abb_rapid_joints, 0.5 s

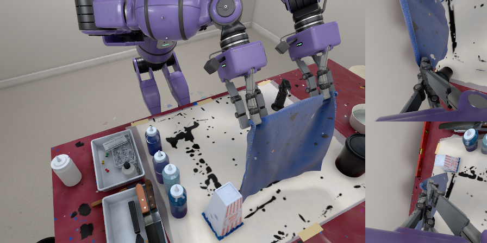R joints 146 54 -92 80 -100 71 150, 804 -40 319, 66 0 -75, -75 1 -66, 0. L joints 153 69 -107 84 89 -60 139, 806 172 319, 66 -1 -75, -75 1 -66, 0. Torso joints 332. Camera 1089 -334 708, -64 26 -72, 40 92 -3
T_ROB_R: MoveAbsJ [145.7,54.4,-92.0,79.7,-99.5,70.8,150.4], vmax, fine, tool0;
T_ROB_R: g_MoveTo 0.0;
T_ROB_L: MoveAbsJ [152.6,68.8,-106.6,84.4,88.9,-60.3,139.2], vmax, fine, tool0;
T_ROB_L: g_MoveTo 0.0;
Set_torso [331.7];

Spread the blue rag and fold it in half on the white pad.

T_ROB_R: MoveAbsJ [144.0,58.6,-92.3,92.6,-93.0,75.7,156.3], vmax, fine, tool0;
T_ROB_R: g_MoveTo 0.1;
T_ROB_L: MoveAbsJ [151.2,74.5,-106.5,97.3,92.6,-66.3,143.6], vmax, fine, tool0;
